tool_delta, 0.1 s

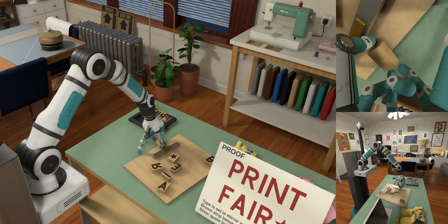R -35 1012 1260, 24 97 9, -39 1 92, 49, tips 0 -58 147, 111 -36 129, 12 16 147, -12 16 147, 20 7 94. Base. Camera 1044, 1 56 83, 100 -1 0

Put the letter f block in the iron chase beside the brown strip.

R501500502499500500501t500500500i500500500m500500500r500500500l500500500 B500500500
